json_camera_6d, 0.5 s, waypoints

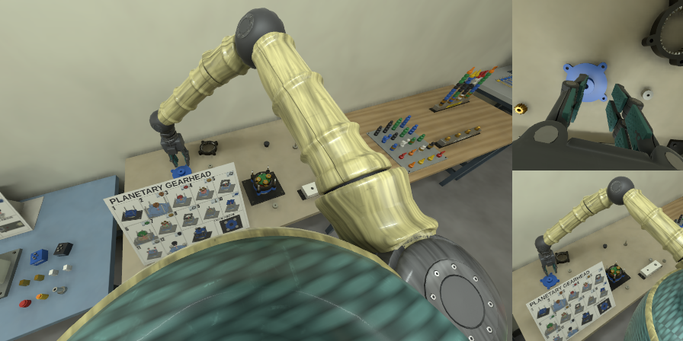R -356 -49 913, 0 60 80, 98 -14 10, 42. Base. Head -21 53. Camera 793, 0 -60 -80
{"arm": {"position": [-0.356, -0.049, 0.913], "rotation": [-0.177, -0.789, 0.589, 0.984, -0.144, 0.103], "gripper": 0.042}, "base": [0.000, 0.000, 0.000], "head": [-0.375, 0.933]}

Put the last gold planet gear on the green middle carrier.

{"arm": {"position": [-0.497, 0.080, 0.857], "rotation": [-0.099, -0.795, 0.598, 0.995, -0.081, 0.056], "gripper": 0.042}, "base": [0.000, 0.000, 0.000], "head": [-0.374, 0.932]}
